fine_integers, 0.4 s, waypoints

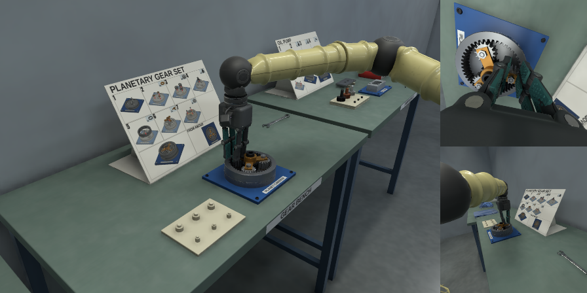R 777 -99 78, 0 -1 -100, 100 -7 0, 21. Base. Camera 292 634 530, 53 -72 -44, -81 -59 0
77702,-9934,7849,22981,21403,-117,2067,0,0,0

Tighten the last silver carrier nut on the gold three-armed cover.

77818,-10003,7804,23543,20817,-126,0,-5,1,-2
